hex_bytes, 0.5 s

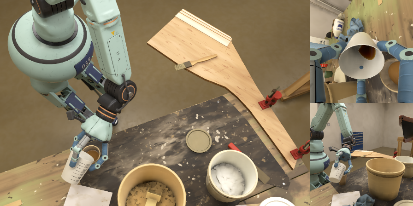R -196 909 306, -47 47 -74, 25 88 40, 62, tips 0 -38 146, 34 20 146, -33 19 146. Camera 1832, 3 87 49, 100 -3 0

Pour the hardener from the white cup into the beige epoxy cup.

82F81B80482980F813AB7800800800800800800800800800
